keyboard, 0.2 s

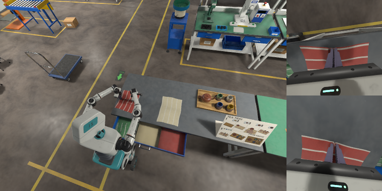R -219 1469 795, -5 100 2, -26 0 -96, 10. L -421 1469 852, 5 100 -1, 26 0 96, 3. Base. Camera 2284, -7 85 52, 100 8 0

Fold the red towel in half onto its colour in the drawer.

R> d1 r7 s2 x4 L> r6 x1
